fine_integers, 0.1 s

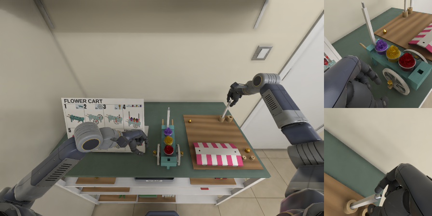R 661 -420 169, 0 0 -100, 100 0 0, 13, tips 15 27 125, 15 66 125, 6 44 74, -10 40 66, -21 39 60. L 374 81 137, -18 -36 -91, -90 43 0, 14, tips 15 -26 124, 15 -68 126, 7 -44 74, -10 -40 66, -22 -40 59. Base. Head 0 41. Camera 118 -1 607, 75 0 -66, 0 -100 0
66138,-41987,16923,22223,22177,-13,1286,1520,2722,12474,1533,6641,12512,621,4374,7392,-984,4003,6591,-2141,3931,5951,37386,8073,13717,14748,-23473,3104,1427,1527,-2641,12423,1545,-6775,12566,651,-4362,7386,-984,-4004,6577,-2175,-3958,5934,0,0,0,-3,7214

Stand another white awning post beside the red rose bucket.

66148,-41968,16943,22218,22182,-14,1168,1523,3009,12418,1508,6505,12517,613,4375,7426,-1000,4005,6619,-2113,3932,5976,37390,8076,13716,14749,-23474,3100,1459,1541,-2630,12425,1534,-6757,12561,567,-4370,7407,-986,-3996,6576,-2166,-3958,5942,-1,8,1,-1,7216
